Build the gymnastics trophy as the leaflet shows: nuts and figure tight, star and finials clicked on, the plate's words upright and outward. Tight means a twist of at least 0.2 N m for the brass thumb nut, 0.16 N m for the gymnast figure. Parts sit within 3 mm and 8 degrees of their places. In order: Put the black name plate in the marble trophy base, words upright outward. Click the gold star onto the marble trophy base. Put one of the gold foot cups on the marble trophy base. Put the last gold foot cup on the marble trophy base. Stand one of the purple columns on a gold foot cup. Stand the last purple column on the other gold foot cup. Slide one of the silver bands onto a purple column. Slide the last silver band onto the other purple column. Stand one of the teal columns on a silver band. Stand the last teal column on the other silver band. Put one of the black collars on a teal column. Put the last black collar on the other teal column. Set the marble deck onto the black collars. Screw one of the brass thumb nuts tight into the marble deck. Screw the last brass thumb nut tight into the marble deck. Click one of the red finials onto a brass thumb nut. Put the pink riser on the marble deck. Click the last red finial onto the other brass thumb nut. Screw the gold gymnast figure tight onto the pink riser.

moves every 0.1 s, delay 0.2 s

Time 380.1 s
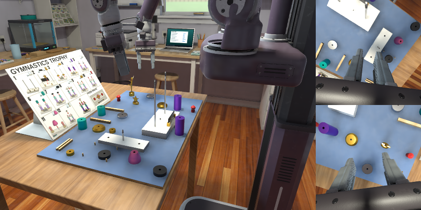C524 R484577527504594466401500488054e517467524 L470559444522597501505500400024e498451421

R492507493497510500500 L492507501501482496500
R491508493497511501500 L492508502502482496500
R491508493497511501500 L492509503503482496500
R491508494497511501500 L492509503503482496500
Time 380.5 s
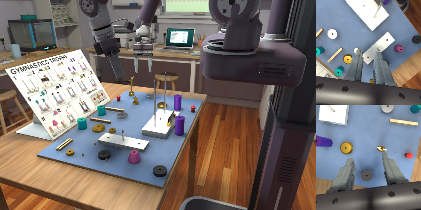C524 R481580525500593462400501501054e515471525 L465560444526596508529500404024e493455420

R491508494497510501500 L492509504503482496500
R491508493497510501500 L492509504503482496500
R491508493497511501500 L492509504504482496500
R491507493497511502500 L492509503504482497500
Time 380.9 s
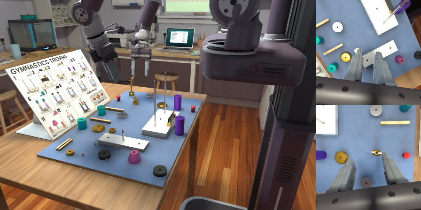C524 R476584522492591458402500519054e514475525 L461565446529594520556500417024e488459418

R491507493497510502500 L491509504504482497500
R492508493497510502500 L491510504505482497500
R492509494497509501500 L491510504505482497500
R494511496498507501500 L491510503505482498500
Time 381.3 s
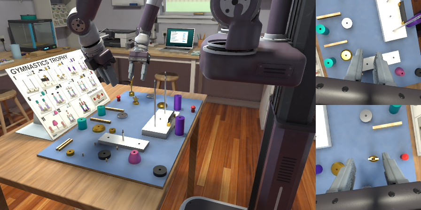C524 R472588519484589456406500534054e512478525 L457569448528591532576500435024e484464416

R497513497499505501500 L491509504505482498500
R500516499499503501500 L491509504505482498500
R501518500 L491509504505482499500
R501519500 L491509504505482499500
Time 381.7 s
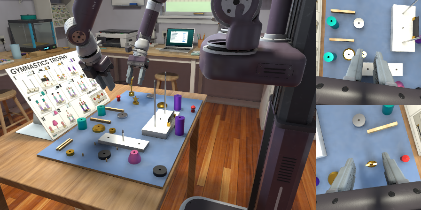C524 R469593517479587455410500543054e511483525 L453574450521587545590500457024e481468413

R501518499 L490508504506482499500
R501515499 L489508503506482500500
R501511499 L489508503506482500500
R501506500 L490509503505482500500
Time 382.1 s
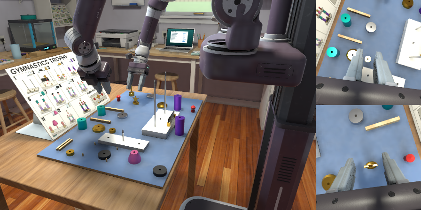C524 R469600517478586455410501544054e510490526 L449577452512584554598500479024e480472411

R501502499 L490510504505482501540
L490514504505482502540
L492519504505483502534
L492524505505485502500
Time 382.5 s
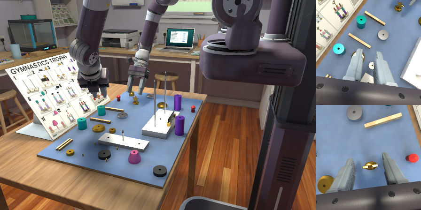C524 R469605517478587455410500544054e510493526 L443582454495578562600500509038e480476410

L492527506505486502500
L493528507504487502500
L494528506503489502500
L496526504502492502500
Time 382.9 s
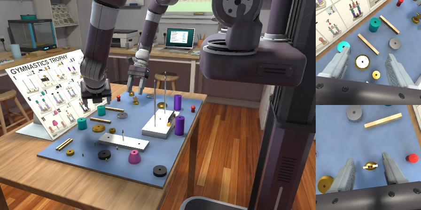C524 R469604517478587455410500544054e510493526 L439592456479574565595500531072e481487411

L498523502502495501500
L500517500501498501500
L500512499
L501507499
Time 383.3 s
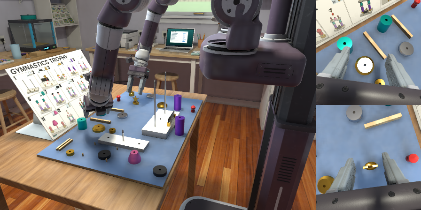C524 R469604517478587455410500544054e510493526 L437604458471571564591499542072e481499413

hold
hold
hold
hold
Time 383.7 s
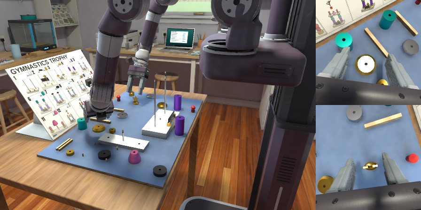C524 R469605517478587455410500544054e510493526 L437607457470571564591500542072e481503413

hold
L501499500
hold
hold
L501499500
R501499499
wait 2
R501501500
R501505500
R501510499
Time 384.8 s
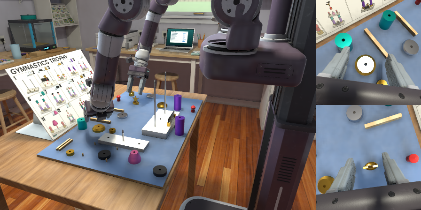C524 R469605517478587455410500544054e510493526 L437607458470571564591500542072e481502413

R501513499
R501515500
R501514501
R501513500501501501500
